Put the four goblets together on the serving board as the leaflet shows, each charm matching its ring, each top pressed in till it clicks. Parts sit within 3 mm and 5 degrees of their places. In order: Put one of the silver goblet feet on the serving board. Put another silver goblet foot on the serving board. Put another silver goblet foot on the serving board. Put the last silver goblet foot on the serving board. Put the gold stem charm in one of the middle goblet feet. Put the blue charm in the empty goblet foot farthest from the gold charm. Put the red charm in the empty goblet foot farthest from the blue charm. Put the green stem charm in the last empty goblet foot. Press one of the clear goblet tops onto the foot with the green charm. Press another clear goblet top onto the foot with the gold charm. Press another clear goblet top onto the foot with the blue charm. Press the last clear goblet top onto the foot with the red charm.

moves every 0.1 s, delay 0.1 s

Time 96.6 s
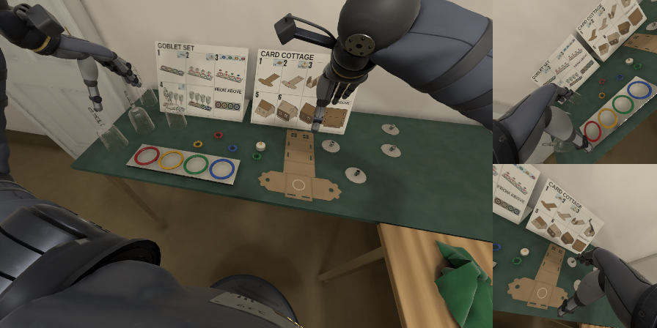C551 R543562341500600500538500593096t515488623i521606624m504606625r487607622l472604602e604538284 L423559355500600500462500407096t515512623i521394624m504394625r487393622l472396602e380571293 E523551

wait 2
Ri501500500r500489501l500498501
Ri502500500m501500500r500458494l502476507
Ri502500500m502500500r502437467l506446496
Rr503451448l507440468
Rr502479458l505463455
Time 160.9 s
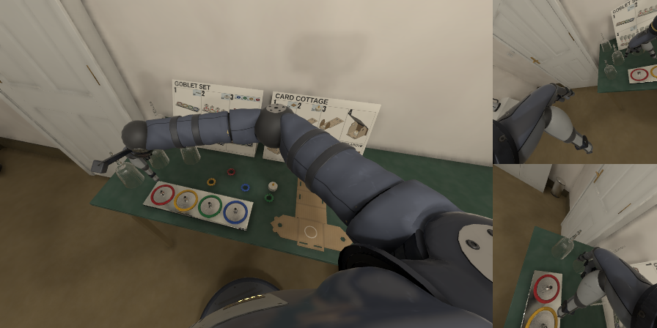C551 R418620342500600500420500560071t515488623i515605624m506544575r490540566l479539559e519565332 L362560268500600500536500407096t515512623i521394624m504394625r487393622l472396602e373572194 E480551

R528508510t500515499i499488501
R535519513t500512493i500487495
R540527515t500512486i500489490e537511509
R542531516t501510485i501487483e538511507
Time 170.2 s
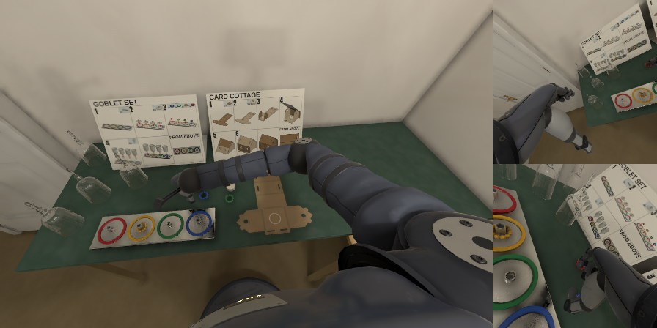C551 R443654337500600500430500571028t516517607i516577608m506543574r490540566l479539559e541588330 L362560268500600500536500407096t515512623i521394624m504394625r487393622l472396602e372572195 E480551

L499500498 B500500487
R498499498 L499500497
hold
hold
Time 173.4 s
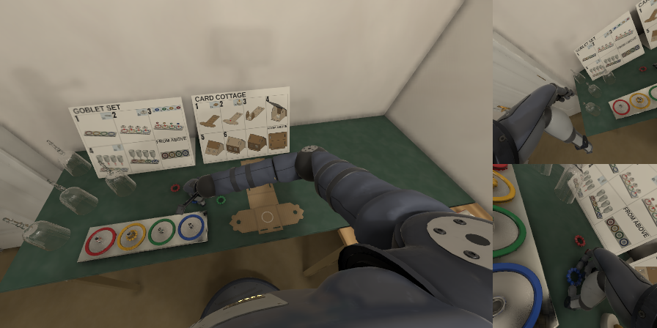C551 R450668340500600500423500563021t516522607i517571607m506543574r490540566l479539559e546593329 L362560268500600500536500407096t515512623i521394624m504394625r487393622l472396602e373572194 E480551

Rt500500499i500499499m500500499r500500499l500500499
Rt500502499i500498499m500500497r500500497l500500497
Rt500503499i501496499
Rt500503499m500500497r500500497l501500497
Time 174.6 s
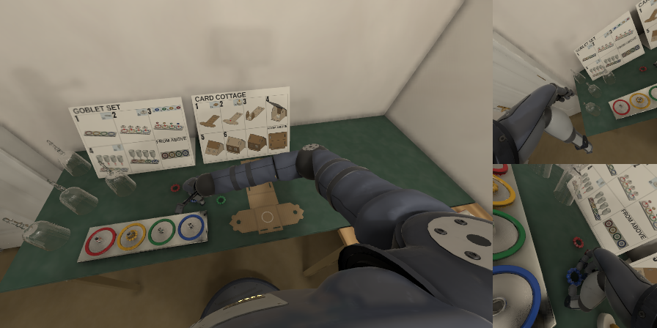C551 R450664340500600500423500563020t516523606i517571607m506544565r490541558l479541553e547591330 L362560268500600500536500407096t515512623i521394624m504394625r487393622l472396602e373572194 E480551

R501473480e505490506
R503474469r500502499l500500499e504493504
R505481460e502500500
R505489457e500505497
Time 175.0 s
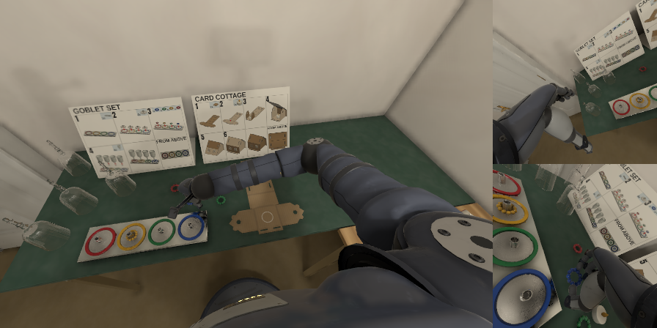C551 R451654330500600501423500563020t516523606i517571607m506545565r490542557l478541552e548589331 L362560268500600500536500407096t515512623i521394624m504394625r487393622l472396602e373572194 E480551

R504497460499499500500e497509495
R503503466e496511494
R502509476e496511494
R501511486e497509494
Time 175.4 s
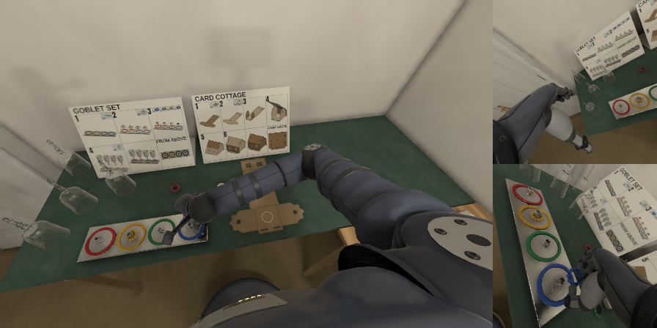C551 R453654313500600500422500563020t516523606i517571607m506545565r490543557l478541552e547593329 L362560268500600500535500407096t515512623i521394624m504394625r487393622l472396602e373572194 E480551

R500508494e498505496
R500505498e499502498
hold
R500501500
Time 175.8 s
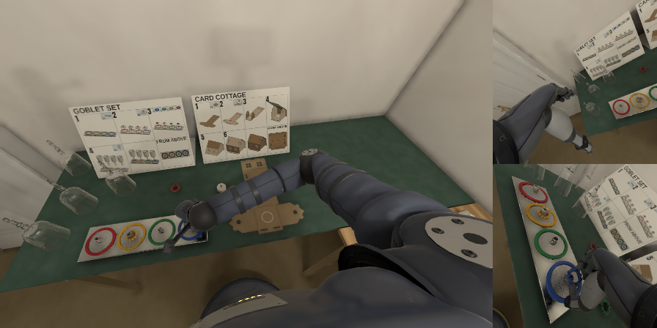C551 R453657311500600500422500563020t516523606i517571607m506545565r490543557l478541552e546595327 L362560268500600500536500407096t515512623i521394624m504394625r487393622l472396602e373572194 E480551

hold
hold
R500503500
R500506500
R500508500
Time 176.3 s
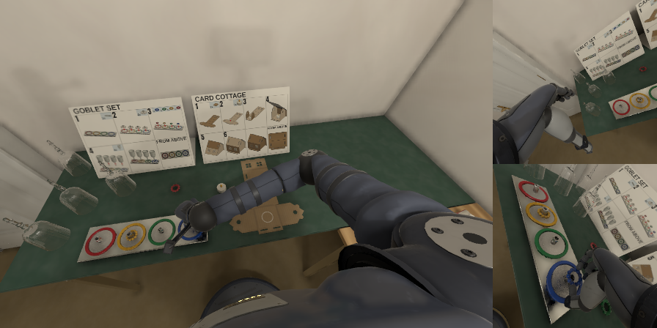C551 R453658311500600500422500563020t516523606i517571607m506545565r490543557l478541552e546596327 L362560268500600500536500407096t515512623i521394624m504394625r487393622l472396602e373572194 E480551

R500509500
R501510500
R501509500
R500506500
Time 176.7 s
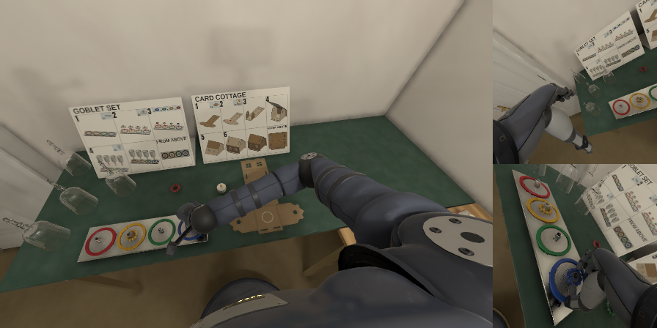C551 R453662311500600500422500563020t516523606i517571607m506545565r490543557l478541552e547598326 L362560268500600500536500407096t515512623i521394624m504394625r487393622l472396602e373572194 E480551

R500503500
R500502500
hold
hold
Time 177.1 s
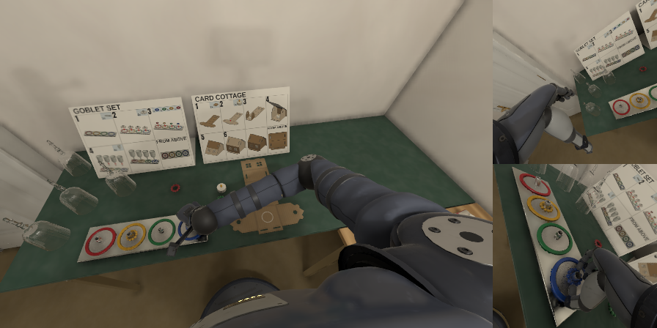C551 R453663311500600500422500563020t516523606i517571607m506545565r490543557l478541552e547598325 L362560268500600500536500407096t515512623i521394624m504394625r487393622l472396602e373572194 E480551

hold
R500499500t500501500i500498500
R500497500t501500500i500499500
R501496500t500498500i500501500
R501495501t499497500i500503499
R500489501t499496500i500504500
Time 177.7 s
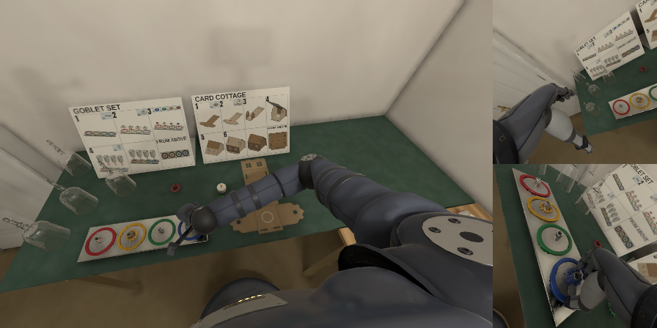C551 R453662311500600500422500563021t517522606i517572608m506545565r490543557l478541552e547598325 L362560268500600500536500407096t515512623i521394624m504394625r487393622l472396602e373572194 E480551

R500482500t499496500i499505500m500499502r500500502l500500502e499490507
R500480500m500499505r500498503
R500483500m500500506r500499503l501498505
R500490501m500500506r500497504l500499503
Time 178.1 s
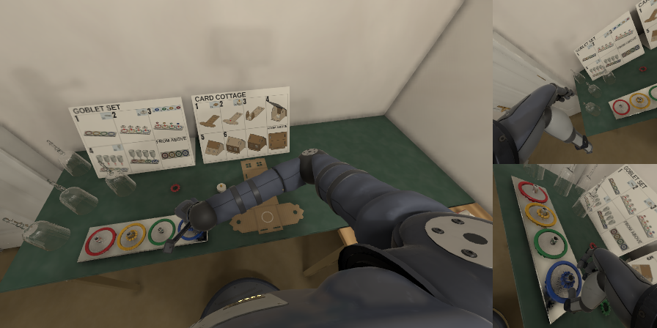C551 R453655311500600500422500563028t516517607i516577607m506543568r490541559l478541554e547594328 L362560268500600500536500407096t515512623i521394624m504394625r487393622l472396602e373572194 E480551

Rm500500504r500498504l500500503
Rm500500503l500500502
Rr500500502
Rl500500501
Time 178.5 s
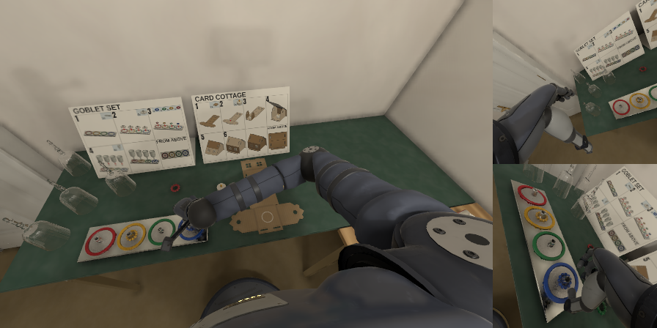C551 R453653312500600500422500563029t516517607i516577607m506544574r490539564l478540558e547594328 L362560268500600500536500407096t515512623i521394624m504394625r487393622l472396602e373572194 E480551

Rr500501502l501500501 Li499500500m500507500r500502500
Li497500500m500533494r500520501l501508504
Li495500500m501555473r501551487l503537506
Rl500499501 Lm502549457r502561457l507561486
Li497500500m502526462r502540448l506552460
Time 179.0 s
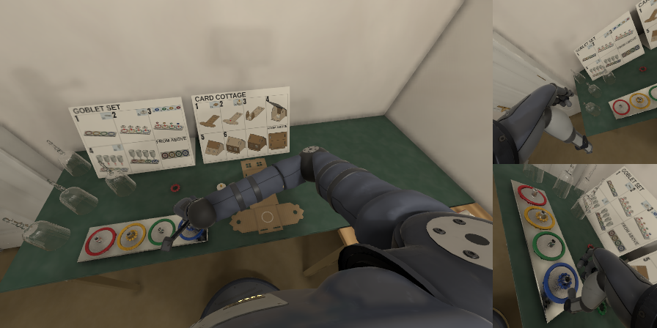C551 R453653312500600500422500563029t516517607i516577607m506544574r490540566l479540559e547594328 L362560268500600500536500407084t515512623i518395624m504431617r488420621l473410608e373572194 E480551

Lr502513464l504525456
Lm500502493r501501488l500503472
Lm500500494r500500498l500500492
Lm500500496r500500498l501500498
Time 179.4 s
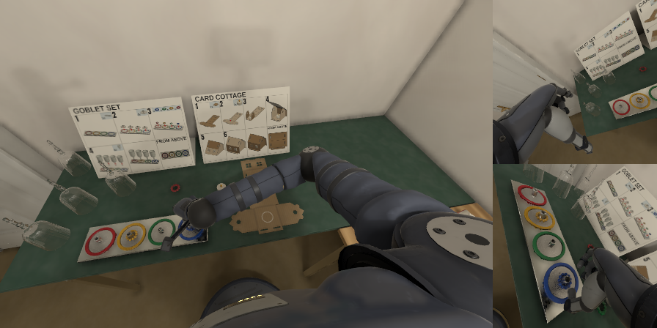C551 R453653312500600500422500563029t516517607i516577607m506544574r490540566l479539560e547594328 L362560268500600500536500407071t515512623i515395624m506457579r490460570l479462564e373572194 E480551

L500501501r500499497l501500498
L499504502500499499500r500500498
L499508505500498497500r500500498e501507504
L498513509500497496500e501510507
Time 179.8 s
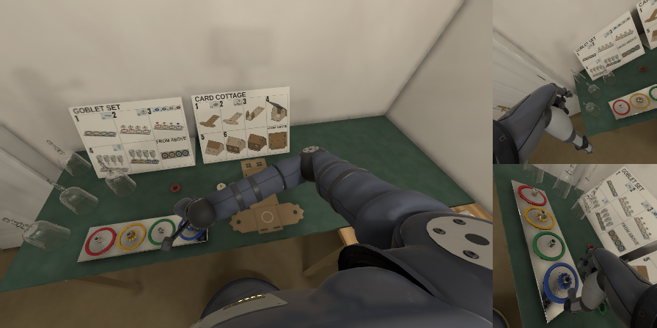C551 R453653312500600500422500563029t516517607i516577607m506544574r490540566l479539560e547594328 L362562269501600500536499407072t515512623i515395624m506456575r490460567l479462560e373573194 E480551

R500500500 L498517512500497495500l500499500e501512508
L499520515500497494500e502515511
L500523520500496494500e503517514
L503527524500496493500e504519517
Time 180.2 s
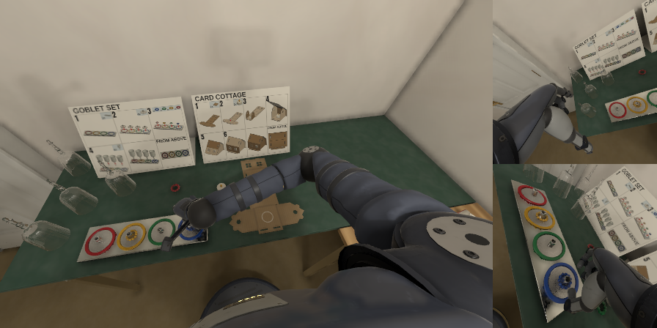C551 R453653311500600500422500563029t516517607i516577607m506544574r490540566l479539560e547594328 L362568273509600500540497408072t515512623i515395624m506456575r490460566l479461560e374577197 E480551

L507529529500496493500e504521521
L510530534500497493500e505521525
L515530538499498493500e506520529
L521529542499499494500e506518532
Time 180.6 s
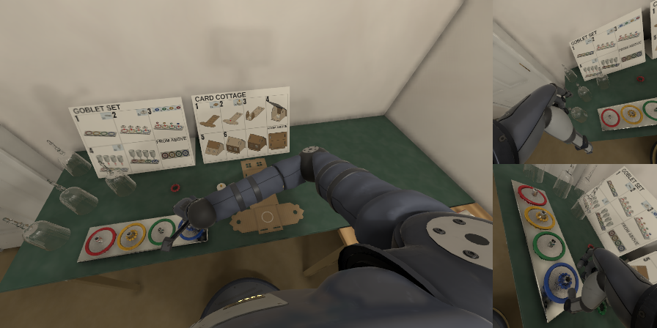C551 R453653311500600500422500563029t516517607i516577607m506544574r490540566l479539560e547594328 L364581286519598500544492411072t515512623i515395624m506456575r490460566l479461560e375586207 E480551

L526528545499500496500e507516535
L531525548499501497500e508514538
L536521549499501499500e510510540
L540517549499502500500e511507541
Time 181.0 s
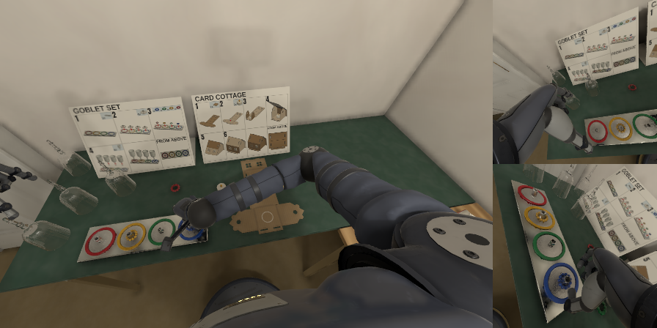C551 R453653312500600500422500563029t516517607i516577607m506544574r490540566l479539560e547594328 L375593306527596498544486411072t515512623i515395624m506456575r490460566l479461560e378592222 E480551

L544513548500504502500e511503541
L546510545501504504500e511500540
L546506542501504505500e512497539
L545503538501505506500e512494537
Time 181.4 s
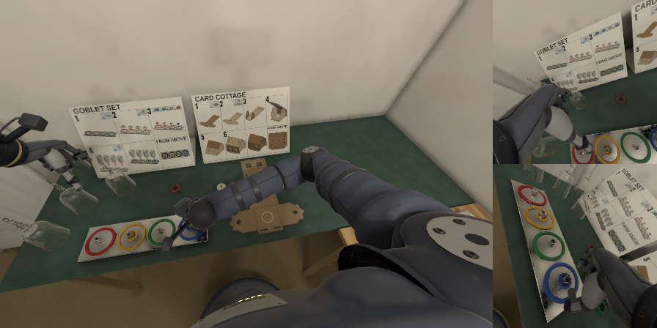C551 R453653311500600500422500563029t516517607i516577607m506544574r490540566l479539560e547594328 L396600329523597495539486409072t515512623i515395624m506456575r490460566l479461560e384593245 E480551

L544501534502505507500e512492534
L541499529503504508500e512491531
L537498525503504508500e511490527
L532497521503504507500e510490523
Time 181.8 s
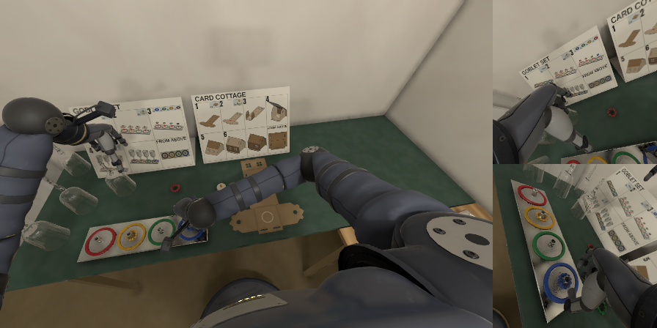C551 R453653311500600500422500563029t516517607i516577607m506544574r490540566l479539560e546594328 L414600344511599496534492406072t515512623i515395624m506456575r490460566l479461560e389589260 E480551

L527497517503504506500e509490519
L522498512503503505500e507492515
L516498509502502504500e505494511
L511498506501501503500e504496508
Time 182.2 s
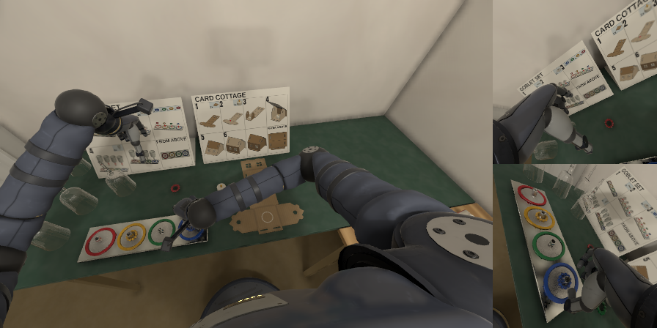C551 R453653311500600500422500563029t516517607i516577607m506544574r490540566l479539560e546594328 L424599351503600499530498405072t515512623i515395624m506456575r490460566l479461560e391586266 E480551

L505499503e502497504
hold
L500500500
hold
hold
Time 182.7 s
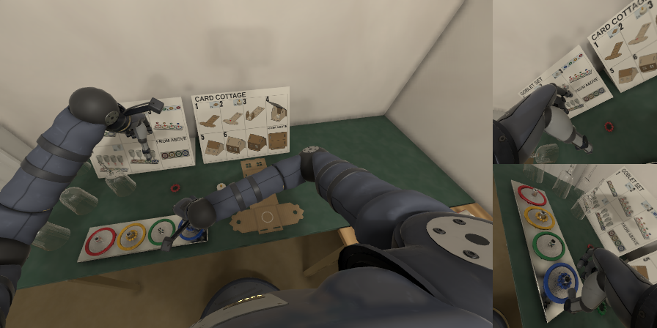C551 R453653312500600500422500563029t516517607i516577607m506544574r490540566l479539560e547594328 L426599352500600500529499404072t515512623i515395624m506456575r490460566l479461560e393585268 E480551

R505491502500502500500 L500505499t500494501i500511501
R511481505500504500500 L500513499t500488501i500516500
R518474511500506500500 L500527499t500488501i500515496
R525470517500507500500e522482510 L501540499t500489498i500514486
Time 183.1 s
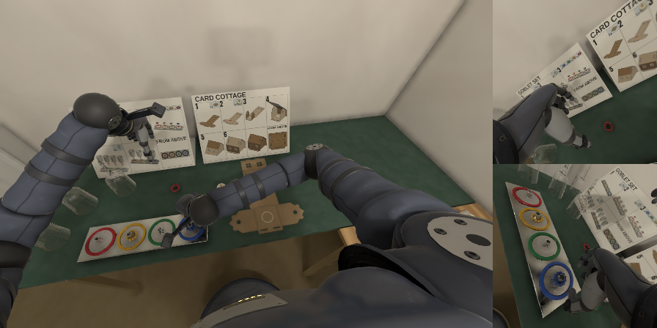C551 R458646314500600500426500567029t516517607i516577607m506544574r490540566l479539560e551591330 L427605352500600500529499404052t515501624i515411623m506456575r490460566l479461560e393588266 E480551

R531467519500509500500e527479510 L501548500t500489492i501511484
R535467520500511500500e530480508 L501551500t501487483i500503492
R537467521500511499500 L500552500501500500500t500490485i500502496
R537467523500511499500 L500552500t499496492i500501498
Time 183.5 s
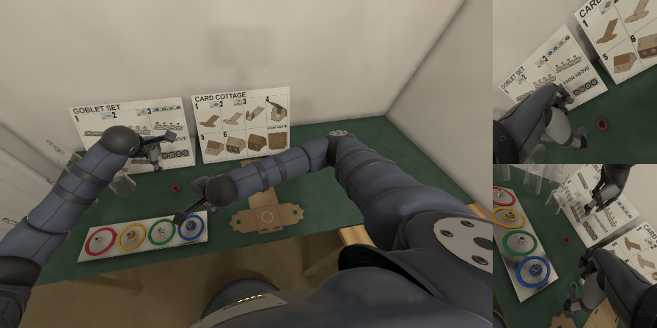C551 R470634322499600500435500576029t516517607i516577607m506544574r490540566l479539560e560584333 L427624352500600499529499404033t517487612i516421610m506456575r490460566l479461560e394594262 E480551

R537466524500512499500 L500551500t499500501i500502499
R538466524500512500500 L501550500t500495500i501505498m500500497r500500498l500500498
R538466523500512500500e534476497 L501546499t501499498i500500499m500500499r499500500l500501500e507512492
R537468521500511499500e532475496 L501539499m500500501r500500501
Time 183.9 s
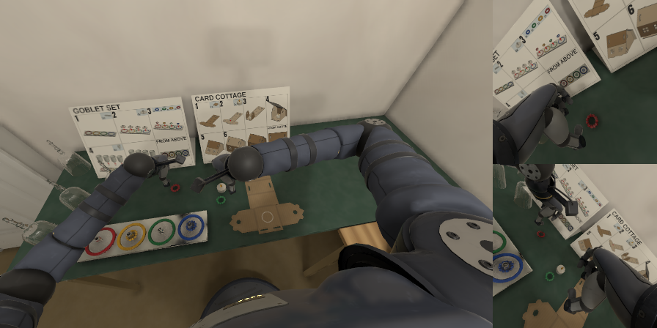C551 R489617334499600500452499588029t516517607i516577607m506544574r490540566l479539560e579573333 L427649352500600500529500404026t516482608i516425607m506456573r490460565l479461559e398604256 E480551

R534471520500510499500e529478494 L499529499r500500501l500500501
R530474519500508500500 L499521499m500500501
R523480515500506500500 L499512500
R516486510500504499500 L500506500
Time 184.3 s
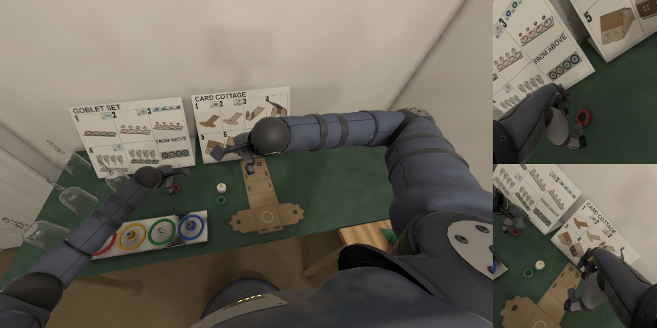C551 R502606342499600500463499593029t516517607i516577607m506544574r490540566l479539560e591565330 L426659352500600500529500404029t516484607i516423607m506456575r490460566l479461560e400607255 E480551

R509493505
hold
hold
hold
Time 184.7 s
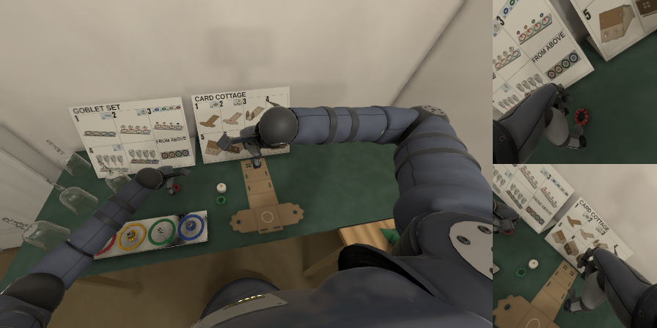C551 R504604343500600500465500594029t516517607i516577607m506544574r490540566l479539560e593564330 L427659352500600500529500404029t516484607i516423607m506456575r490460566l479461560e400607254 E480551

L499508499
L498515499
L498518499
L499515500
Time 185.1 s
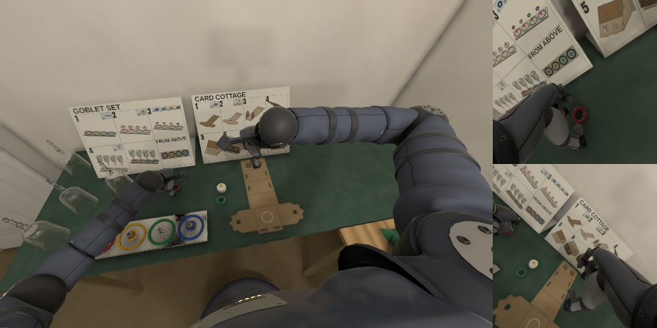C551 R504604343500600500465500594029t516517607i516577607m506544574r490540566l479539560e593564330 L426664352500600500529500404029t516484607i516423607m506456575r490460566l479461560e401608254 E480551

L500511500
R500499500 L501506500
L501503499
hold
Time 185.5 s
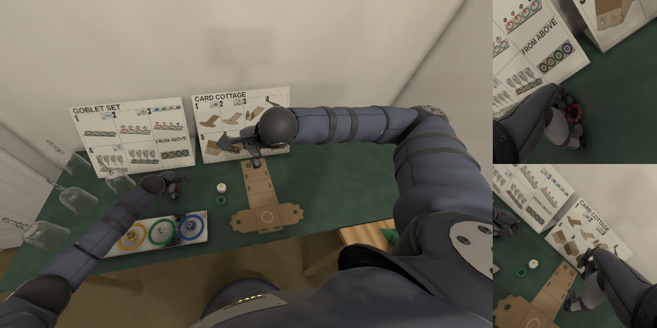C551 R504604343500600500465500594029t516517607i516577607m506544574r490540566l479539560e593564330 L426668352500600500529500404029t516484607i516423607m506456575r490460566l479461560e403609254 E480551

L500500500
Lt500496500i500504501
Lt500495500
Li500505500
Lt501497500i501505500
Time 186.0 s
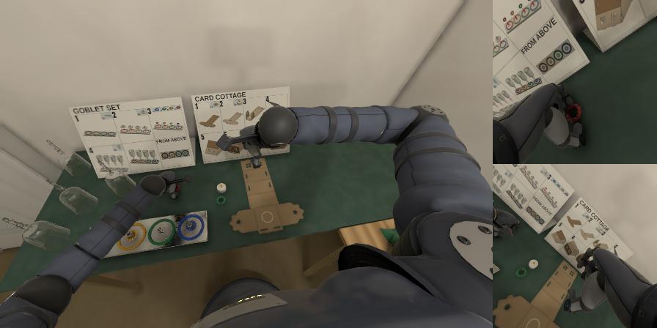C551 R504604343500600500465500594029t516517607i516577607m506544574r490540566l479539560e593564330 L426668352500600500529500404025t516481607i516425608m506456575r490460566l479461560e403609254 E480551

Lt501498500i501505500
Lt500502500i500501500
Lt499500499i500502499m500500499r500500499l500500499
Lt499498498i500503498m500500497r500500497l501500497
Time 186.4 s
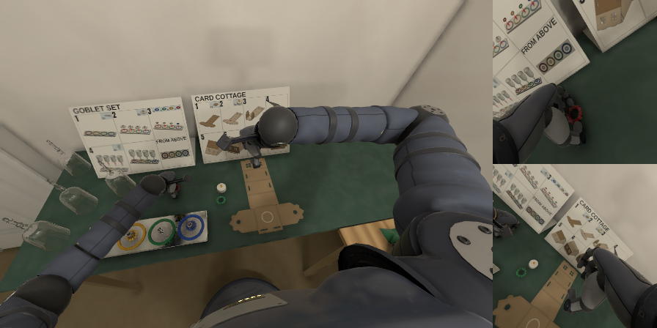C551 R504604343500600500465500594029t516517607i516577607m506544574r490540566l479539560e593564330 L426668352500600500529500404022t517480607i517429608m506456575r490460566l479461560e403609254 E480551

Lt500497499
Lt501496499i501504499m500500497r500500497l501500497
Lm500500497r500500497
Lm500500497r500500497l500500498
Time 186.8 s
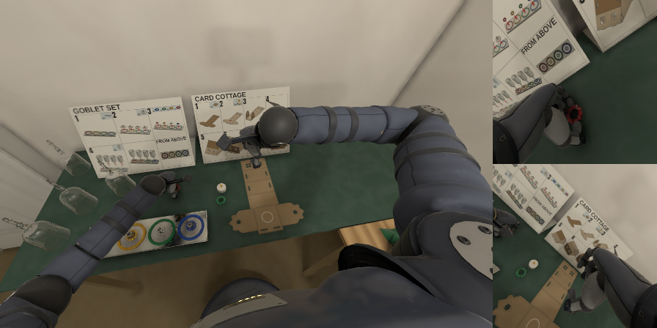C551 R504604343500600500465500594029t516517607i516577607m506544574r490540566l479539560e593564330 L426668352500600500529500404020t517479606i517430607m506456571r490460563l479461557e403609254 E480551

Lt499497500m500500497r500500497l500500498
L500499500
L500495500m500500497r500499498l500499498
L499489498
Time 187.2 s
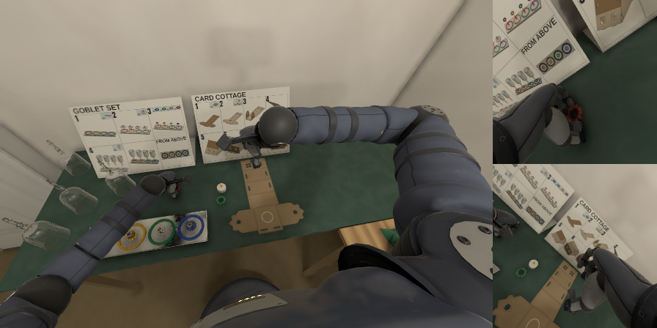C551 R504604343500600500465500594029t516517607i516577607m506544574r490540566l479539560e593564330 L426668352500600500529500404020t517478607i517429608m506456568r490460560l479461554e403609254 E480551

L494482494500499500500
L488477488500498500500t500497499m500499498r500499499l500499499
L479478477500496500500
L471481468499495500500e473489471
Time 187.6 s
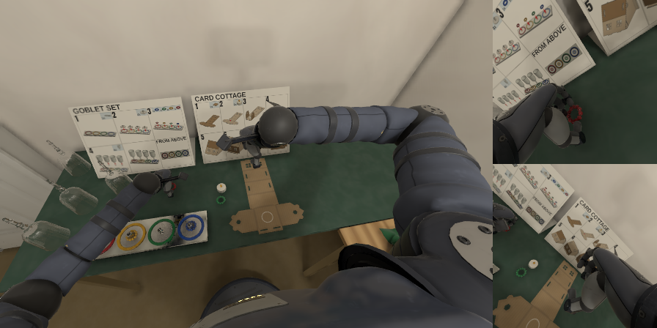C551 R504604343500600500465500594029t516517607i516577607m506544574r490540566l479539560e593564330 L422660348500600501531500405020t517478607i517429608m506456565r490459558l478459552e396607248 E480551

L466485464499494500500r499499499e471487466
L464490462500494500500e473487462
L464494461500494500500e476486460
L465495462499494500500e479483461
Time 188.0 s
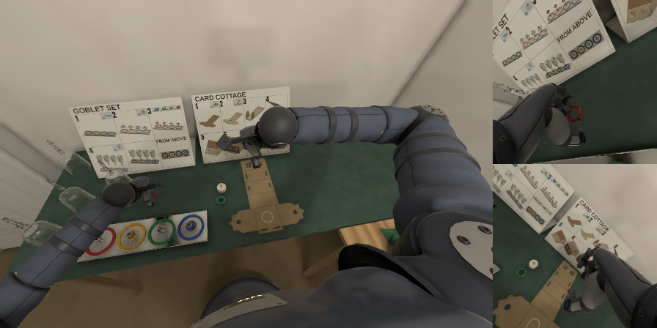C551 R504604343500600500465500594029t516517607i516577607m506544574r490540566l479539560e593564330 L410654334500600500538501408020t517478607i517429608m506455564r490458557l478459552e387603236 E480551

L465496462499493500500e481480462
L464498462500493500500e482478462
L464500462500494500500
L465501463500495499500
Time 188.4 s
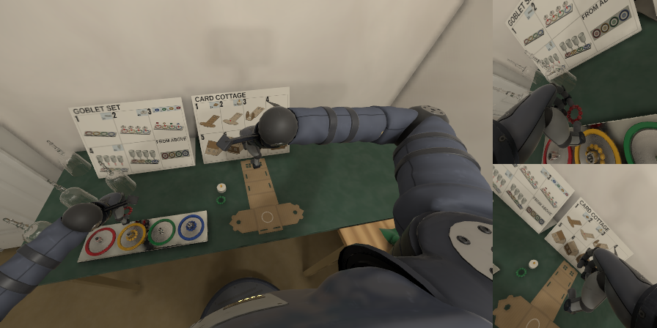C551 R504604343500600500465500594029t516517607i516577607m506544574r490540566l479539560e593564330 L392653315499600500548501413020t517478607i517429608m506455564r490458557l478459552e377591215 E480551

L469503466499495499500
L474505471499496500500
L482508479500497500500
L488509486500498500500
